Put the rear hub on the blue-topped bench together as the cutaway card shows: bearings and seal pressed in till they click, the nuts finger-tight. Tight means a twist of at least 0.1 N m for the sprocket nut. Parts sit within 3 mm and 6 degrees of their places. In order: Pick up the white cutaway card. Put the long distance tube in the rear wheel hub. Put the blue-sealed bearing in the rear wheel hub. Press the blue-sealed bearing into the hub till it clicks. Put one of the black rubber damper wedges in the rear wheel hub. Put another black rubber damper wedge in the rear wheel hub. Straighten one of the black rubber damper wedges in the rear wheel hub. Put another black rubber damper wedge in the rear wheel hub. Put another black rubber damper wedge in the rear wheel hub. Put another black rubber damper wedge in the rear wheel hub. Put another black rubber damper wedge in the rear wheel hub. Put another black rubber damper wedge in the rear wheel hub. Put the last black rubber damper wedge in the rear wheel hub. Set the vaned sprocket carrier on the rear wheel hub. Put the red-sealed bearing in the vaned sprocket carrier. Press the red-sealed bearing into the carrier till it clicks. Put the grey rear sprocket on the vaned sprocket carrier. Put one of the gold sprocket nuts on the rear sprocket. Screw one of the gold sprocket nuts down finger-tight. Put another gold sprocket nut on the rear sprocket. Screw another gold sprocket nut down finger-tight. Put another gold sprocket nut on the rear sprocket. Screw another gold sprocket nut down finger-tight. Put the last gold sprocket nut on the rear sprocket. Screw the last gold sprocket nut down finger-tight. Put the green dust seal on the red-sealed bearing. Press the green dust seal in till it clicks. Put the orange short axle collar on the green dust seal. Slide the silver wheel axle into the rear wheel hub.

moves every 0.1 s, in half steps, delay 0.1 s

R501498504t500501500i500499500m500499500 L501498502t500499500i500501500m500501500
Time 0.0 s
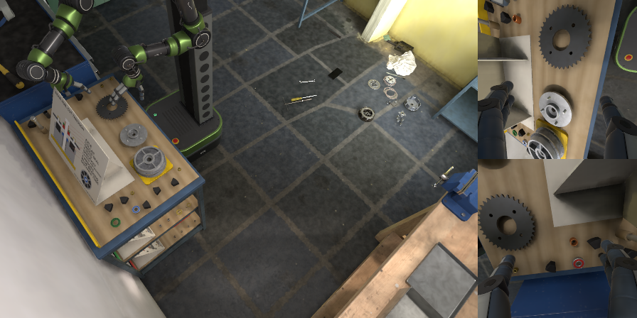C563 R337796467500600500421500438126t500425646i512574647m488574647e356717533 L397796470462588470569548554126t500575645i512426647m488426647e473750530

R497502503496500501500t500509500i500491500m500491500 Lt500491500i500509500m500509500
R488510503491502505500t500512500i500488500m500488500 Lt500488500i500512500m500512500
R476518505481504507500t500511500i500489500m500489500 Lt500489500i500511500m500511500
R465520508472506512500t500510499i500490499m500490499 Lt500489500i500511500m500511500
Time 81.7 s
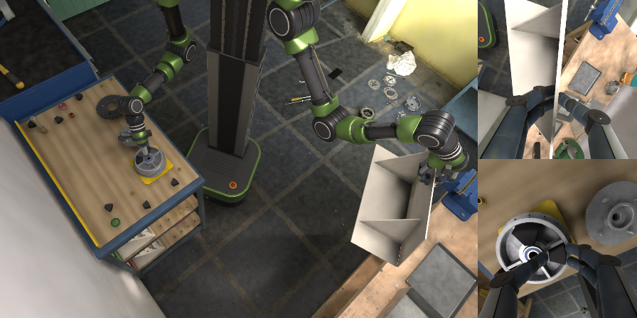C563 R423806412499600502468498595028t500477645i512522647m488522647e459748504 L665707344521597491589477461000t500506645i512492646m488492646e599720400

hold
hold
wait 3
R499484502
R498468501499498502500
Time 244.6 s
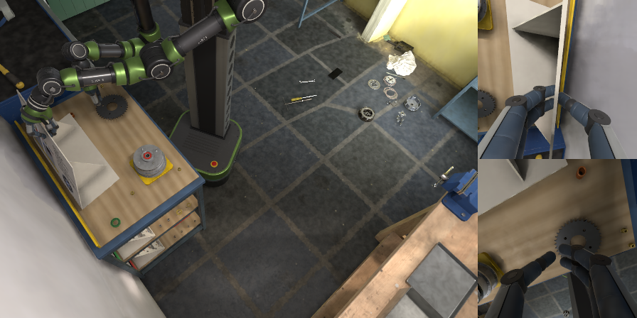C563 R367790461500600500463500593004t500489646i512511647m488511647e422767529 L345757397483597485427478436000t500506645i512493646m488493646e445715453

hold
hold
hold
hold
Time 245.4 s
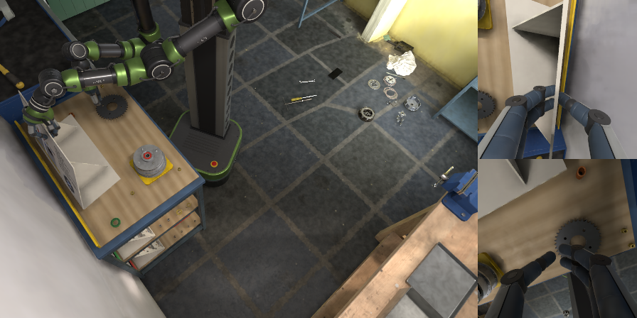C563 R367790461500600500463500593004t500489646i512511647m488511647e422767529 L345758397483597485427478436000t500506645i512493646m488493646e446717454

L507496502
hold
hold
hold
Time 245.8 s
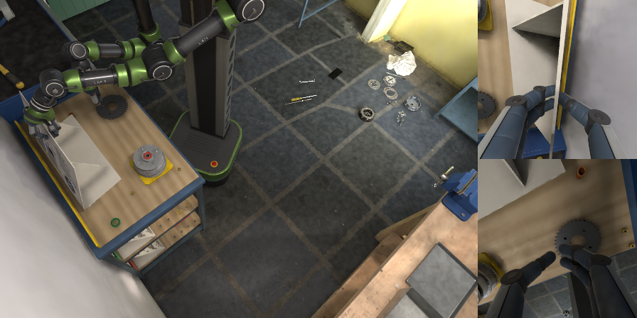C563 R367790461500600500463500593004t500489646i512511647m488511647e422767529 L346758397483597485427478436000t500506645i512493646m488493646e446717454

L505498503
L506502507
L508504508
L509504510
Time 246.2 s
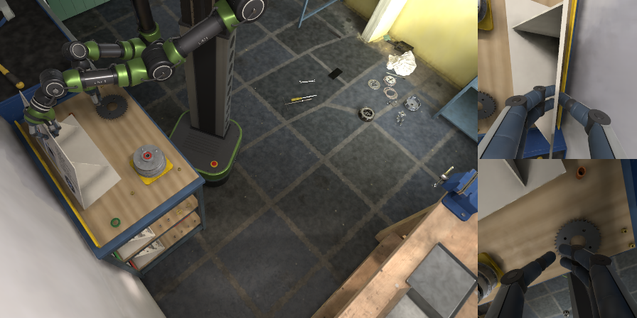C563 R367790461500600500463500593004t500489646i512511647m488511647e422767529 L346759397483597485427478436000t500506645i512493646m488493646e447718454

L511504509
L511506511
L509506510
L508508508
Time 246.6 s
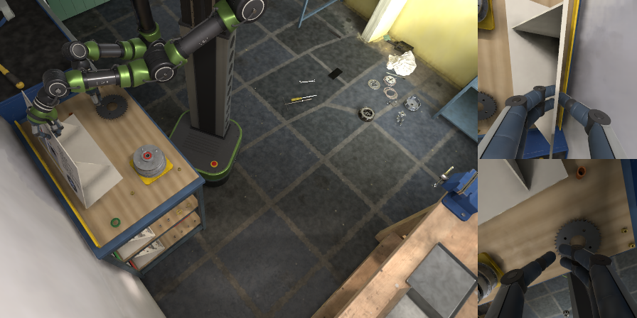C563 R367790461500600500463500593004t500489646i512511647m488511647e422767529 L348760398483597485427477436000t500506645i512493646m488493646e448721455

L506508507
L505510505
L505508503
L505510503
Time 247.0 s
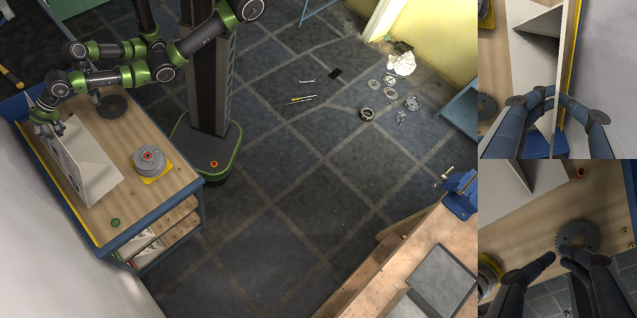C563 R367790461500600500463500593004t500489646i512511647m488511647e422767529 L348763399483597485427478436000t500506645i512493646m488493646e449722455

L504510501
L504510501
L504508501
hold
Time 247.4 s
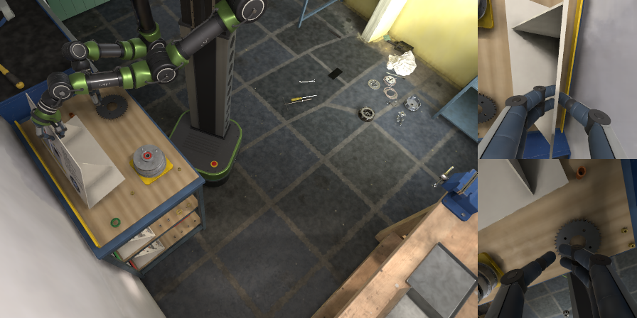C563 R367790461500600500463500593004t500489646i512511647m488511647e422767529 L348765399483597485427478436000t500506645i512493646m488493646e449722456

hold
L503496503
hold
hold
L516498512495500505500
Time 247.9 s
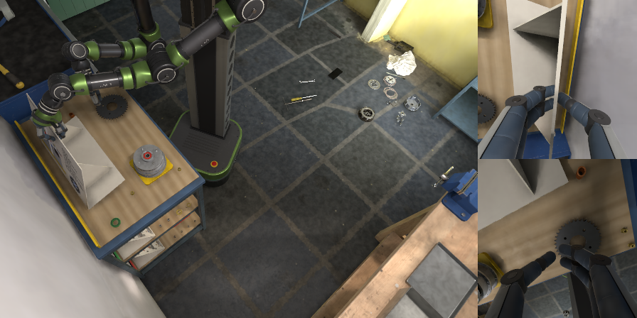C563 R367790461500600500463500593004t500489646i512511647m488511647e422767529 L348766399483597485427478436000t500506645i512493646m488493646e449723456

L530502525489500513500
L544510538484500517500
L547512541483500519500
L546516539483500519500
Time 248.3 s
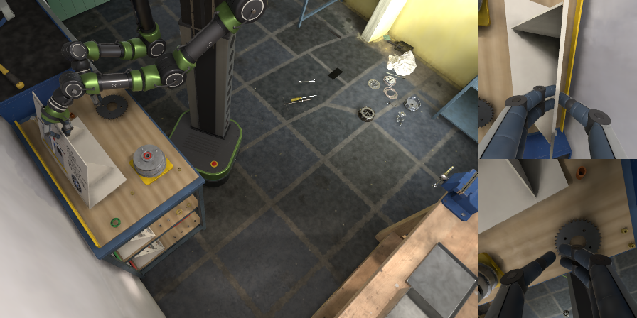C563 R367790461500600500463500593004t500489646i512511647m488511647e422767529 L354767404475594478429466438000t500506645i512493646m488493646e458737462

L543518536485500519500
L536518531488500516500
L530514525489500511500
L522510519490500509500
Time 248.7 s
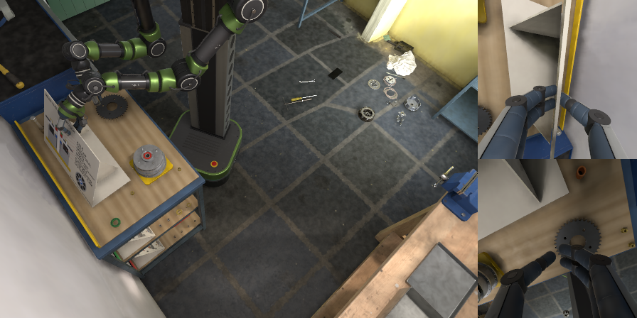C563 R367790461500600500463500593004t500489646i512511647m488511647e422767529 L359770409466589471433455441000t500506645i512493646m488493646e467747467

L516508514494500508500
L511504509495500505500
hold
hold
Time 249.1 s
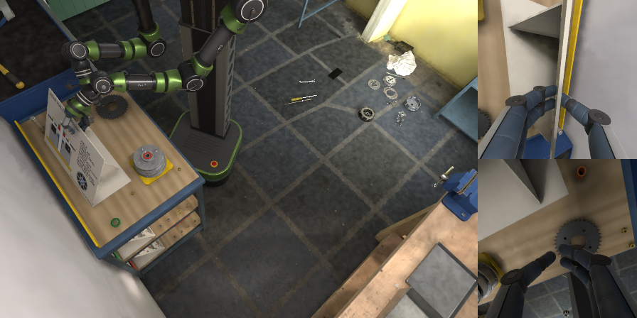C563 R367790461500600500463500593004t500489646i512511647m488511647e422767529 L361772411462586467435450443000t500507645i512493646m488493646e473751470

Lt500477487m500519490
hold
L502496501
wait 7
Lt500478487i500519490m500518491
L502498501t500489495i500510496m500509496
Lt500501500i500500501m500500501
Lt500502500i500499500m500499500
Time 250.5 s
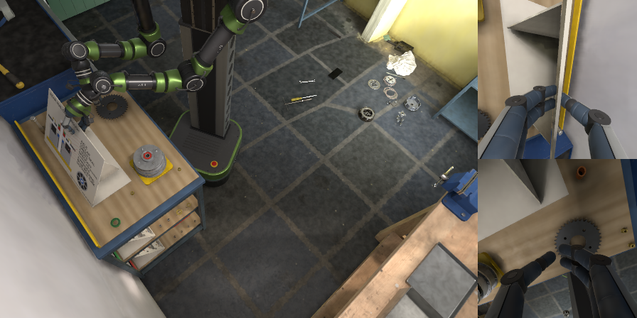C563 R367790461500600500463500593004t500489646i512511647m488511647e422767529 L361772411462587467435450443000t500507645i512492646m488492646e473751470

Lt500503500i500497500m500497500
Lt500503499i500496499m500496499
Lt500509500i500491500m500491500
Lt500517500i500484500m500484500
Lt500517500i500485500m500485500
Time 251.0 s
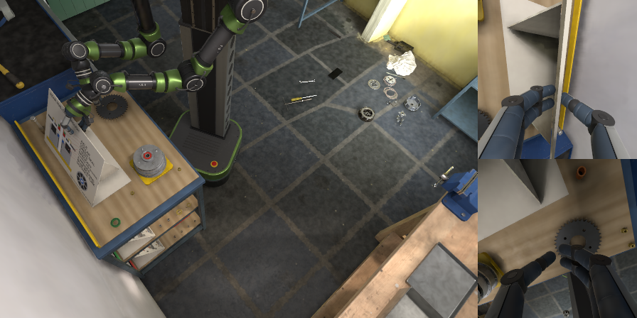C563 R367790461500600500463500593004t500489646i512511647m488511647e422767529 L361772411462586467435450443008t500512645i512487646m488487646e473751470

Lt500512500i500489500m500489500
hold
hold
hold
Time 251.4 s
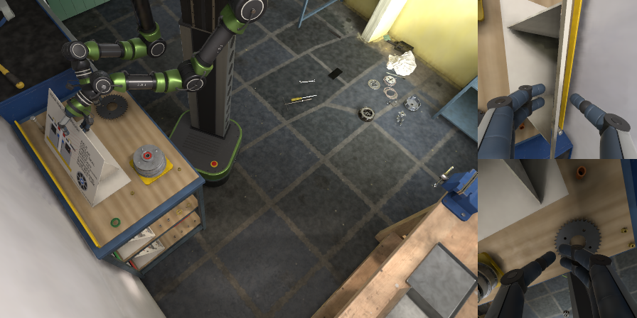C563 R367790461500600500463500593004t500489646i512511647m488511647e422767529 L361772411462586467435450443039t500529645i512473647m488473646e473751470

L508490506501500498500
L513476511503500497500
L519458517507500494500
L522446519508500492500
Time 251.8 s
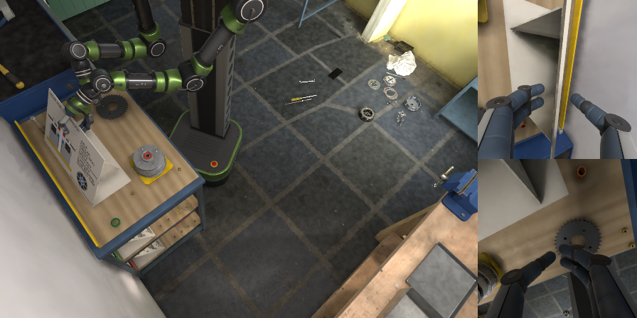C563 R367790461500600500463500593004t500489646i512511647m488511647e422767529 L363768412464588468434452442040t500529645i512472647m488472646e473751470

L516432512508500492500
L505422503508500492500
L489414489506500492500
L477412477505500495500
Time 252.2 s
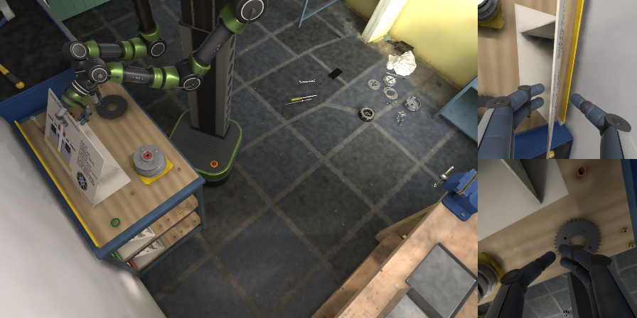C563 R367790461500600500463500593004t500489646i512511647m488511647e422767529 L364756413468591472432458440040t500529645i512472647m488472646e467747468

L473422477503500495500
L478438479503500497500
L488458487
hold
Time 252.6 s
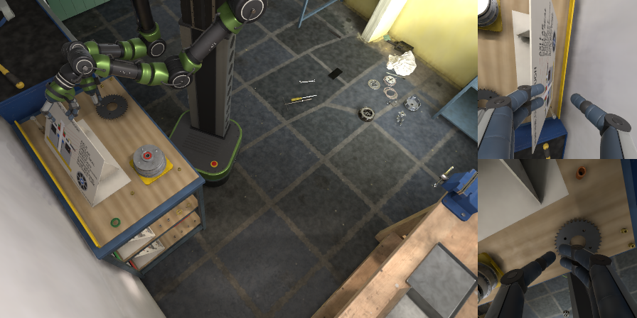C563 R367790461500600500463500593004t500489646i512511647m488511647e422767529 L359745410471592474431461439040t500529645i512472647m488472646e460740464

hold
L502498501
hold
hold
L511492501500498500500
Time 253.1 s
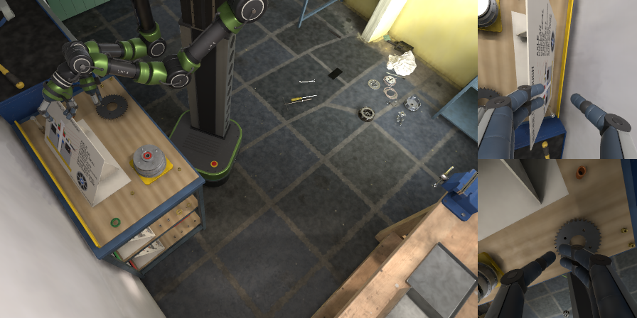C563 R367790461500600500463500593004t500489646i512511647m488511647e422767529 L359743409471592475431461439040t500529645i512472647m488472646e459738463

L523484502500496500500
L552486502502488499500
L585498501501482498500
L618510500503474497500
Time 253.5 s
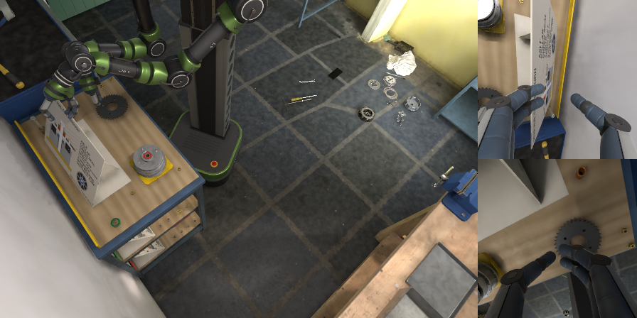C563 R367790461500600500463500593004t500489646i512511647m488511647e422767529 L362742409471592474432461437040t500529645i512472647m488472646e460740464

L639514500505470495500
L648516502505466495500
L652518501507464494500
L652518501507462494500
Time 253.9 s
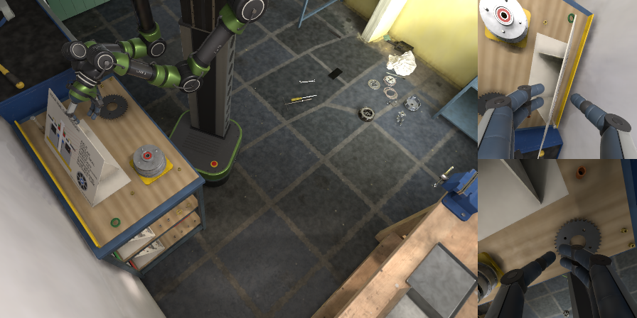C563 R367790461500600500463500593004t500489646i512511647m488511647e422767529 L385744409478593472443464426040t500529645i512472647m488472646e471749466

L654518500507460494500
L652518501507460496500
L653518498507460496500
L654518500509460495500
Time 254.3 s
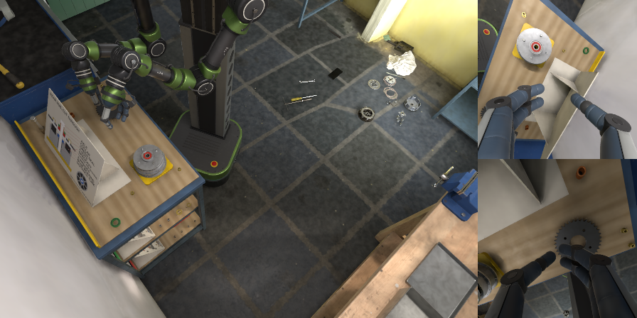C563 R367790461500600500463500593004t500489646i512511647m488511647e422767529 L415748408487595472464469412040t500529645i512472647m488472646e487758470

L653518498509458495500
L654518500509458495500
L654518500507458496500
L654518500508456498500
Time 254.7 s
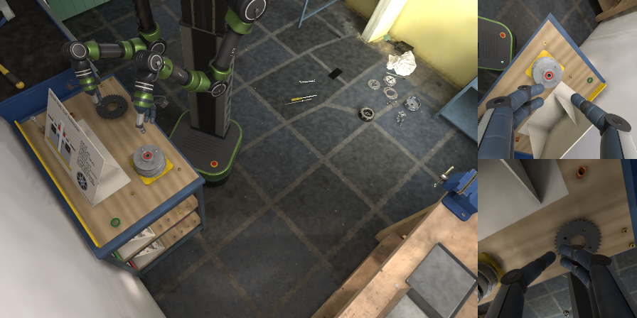C563 R367790461500600500463500593004t500489646i512511647m488511647e422767529 L438751408494596474484473405040t500529645i512472647m488472646e496762473

L653518498508456498500
L653518498510456497500
L653518498510456499500
L654518500508456500500
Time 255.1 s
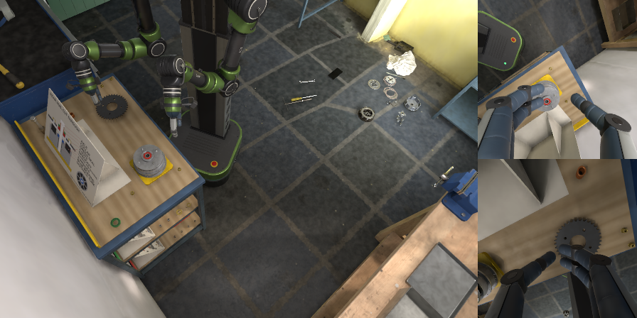C563 R367790461500600500463500593004t500489646i512511647m488511647e422767529 L468754408502598479512479403040t500529645i512472647m488472646e510766478

L654518500508456500500
L654518500508458500500
L653518498506458500500
L653520498507458502500
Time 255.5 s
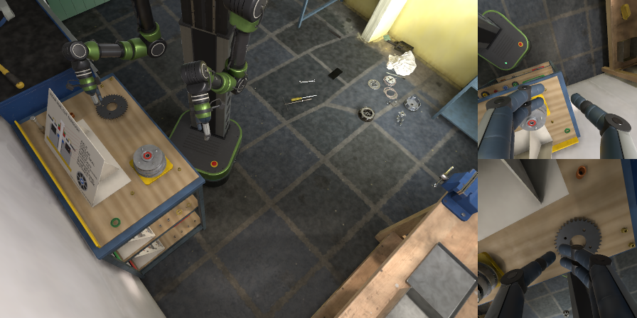C563 R367790461500600500463500593004t500489646i512511647m488511647e422767529 L492757407505599485534484407040t500529645i512472647m488472646e517767482

L653520498507458502500
L654518500507458502500
L654518500507458502500
L654518500505458503500
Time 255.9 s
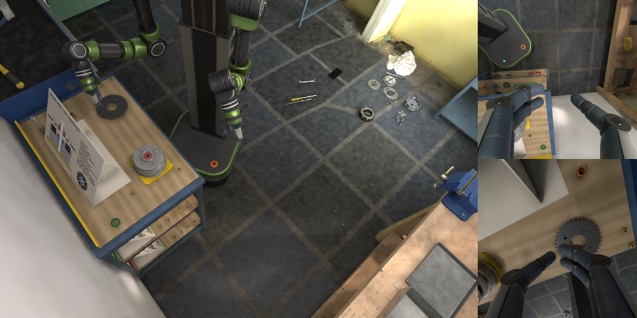C563 R367790461500600500463500593004t500489646i512511647m488511647e422767529 L522761407505599491560490420040t500529645i512472647m488472646e521767487

L653518498505460503500
L653518498505462503500
L654518500505462503500
L656518500505462503500
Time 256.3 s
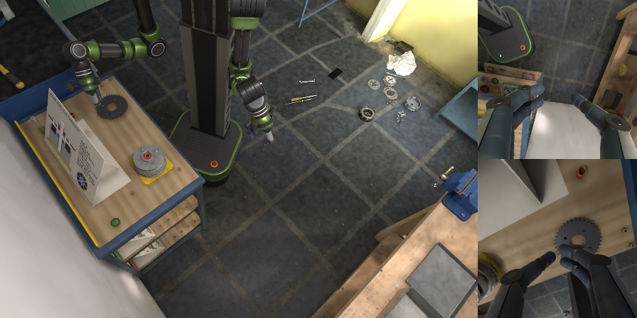C563 R367790461500600500463500593004t500489646i512511647m488511647e422767529 L545764407504600495575494435040t500529645i512472647m488472646e522767485

L656518500503464503500
L648518500503466503500
L635516501502470501500
L611512502502476501500
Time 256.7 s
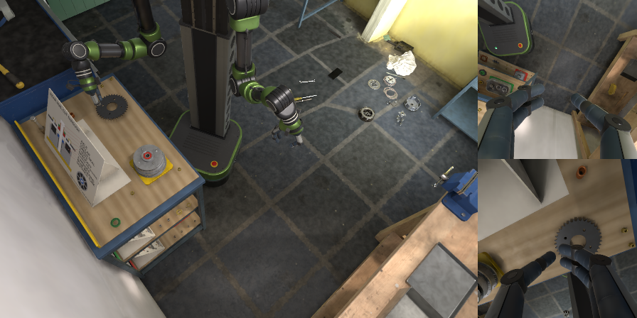C563 R367790461500600500463500593004t500489646i512511647m488511647e422767529 L572768406501600499588499453040t500529645i512472647m488472646e528766476

L585508501500482500500
L552504502500490500500
L525502501
hold
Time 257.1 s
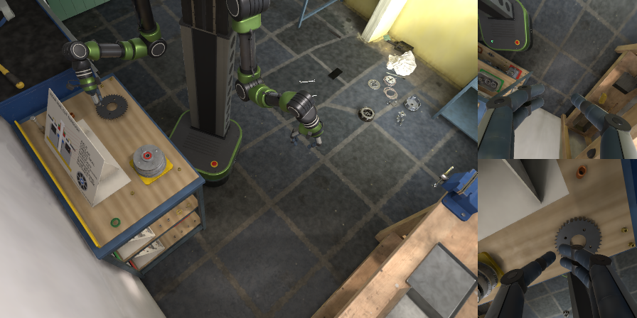C563 R368790461500600500463500593004t500489646i512511647m488511647e422767529 L589770406499600500593501464040t500529645i512472647m488472646e534764471

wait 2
L501498502
hold
L499498502
hold
L497500503
hold
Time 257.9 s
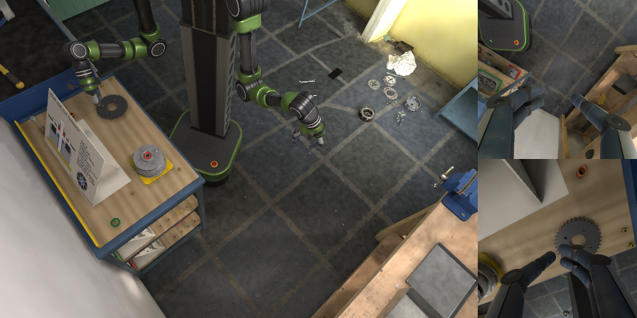C563 R368790461500600500463500593004t500489646i512511647m488511647e422767529 L590770406500600500593500464040t500529645i512472647m488472646e534764471

hold
hold
Rt500499500
Rt500489503i500510503m500510503
Rt500469506i500531506m500531506
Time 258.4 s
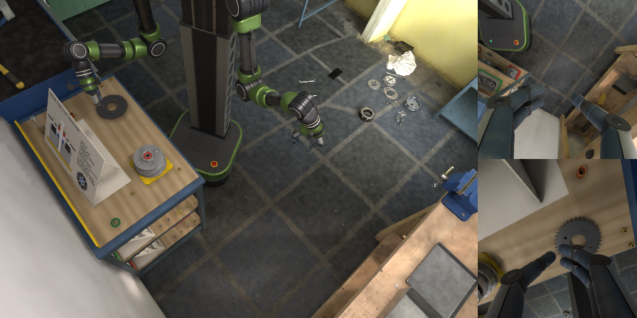C563 R368790461500600500463500593008t500487646i512512647m488512647e422767529 L589770406500600500593500464040t500529645i512472647m488472646e534764471

Rt500452504i500550503m500550503
Rt500451498i500552497m500552497
Rt500464494i500537493m500537493
Rt500480494
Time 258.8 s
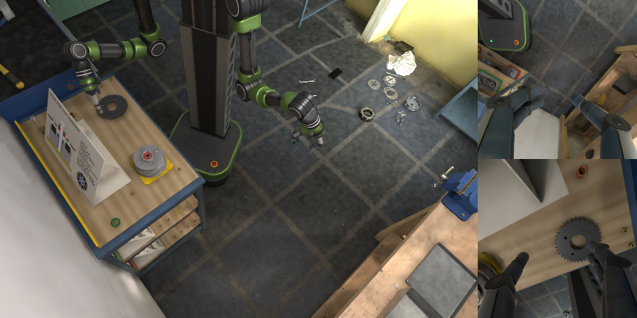C563 R367790461500600500463500593106t500439650i512561651m488562651e422767529 L589770406500600500593500464040t500529645i512472647m488472646e534764471

Ri500508497m500508497
hold
R501504504t500504500i500495500m500495500
R507518509498494501500t500512500i500487500m500487500
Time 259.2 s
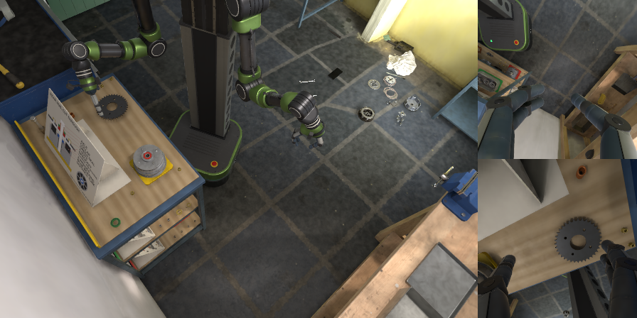C563 R368790461500600500463500593126t500426646i512573647m488573647e422767529 L589770406500600500593500464040t500529645i512472647m488472646e534764471

R515538517498486499500t500512500m500488500
R525566528495474497500t500511500i500489500m500489500
R533586536493466496500t500511500i500489500m500489500
R538600539492460494500t500511500i500488500m500488500
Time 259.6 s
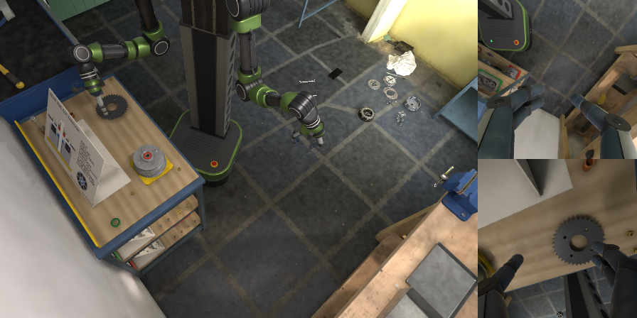C563 R370798464501600498454502589103t500439646i512559647m488559647e426766531 L589770406500600500593500464040t500529645i512472647m488472646e534764471

R537596537492462494500t500511500i500488500m500489500
R528580527493470496500t500511499i500488497m500488497
R516558518495482497500t500511494i500488492m500488492
R507532509498490499500t500511489i500488487m500487487
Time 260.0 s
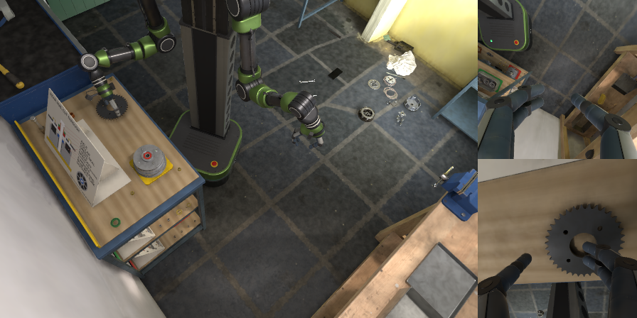C563 R377815470505600494435508576069t500455644i512541644m488542644e433765536 L589770406500600500593500464040t500529645i512472647m488472646e534764471

Rt500507491i500496493m500495493
Rt500504493i500497493m500497493
Rt500501500i500500499m500501500
Rt500505500i500496499m500496499
Rt500502498i500499500m500499500
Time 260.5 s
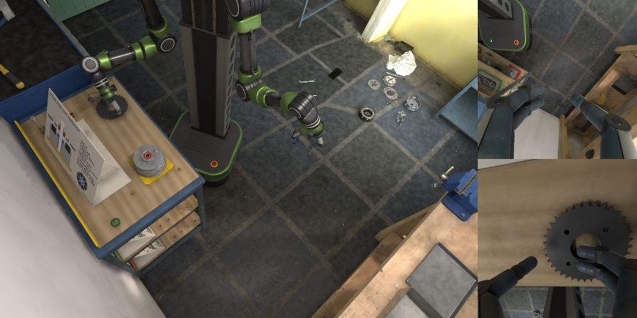C563 R377817470506600494434508575055t500463635i512535634m488535634e433765536 L589770406500600500593500464040t500529645i512472647m488472646e534764471

Rt500504498i500497499m500497499
Rt500506497i500495498m500495498
Rt500508498i500494498m500494498
Rt500506498m500496498
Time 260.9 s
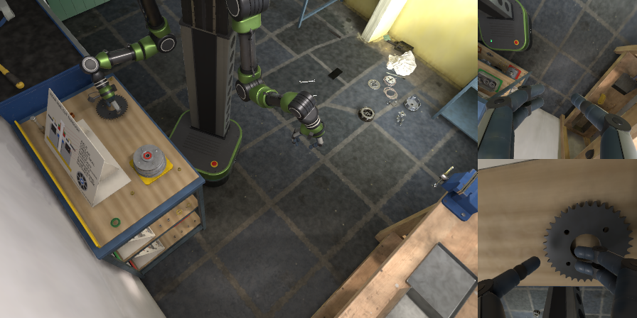C563 R377817470506600494434508575045t500469633i512530633m488531634e433765536 L589770406500600500593500464040t500529645i512472647m488472646e534764471

Rt500495499i500504500m500504500
hold
hold
hold
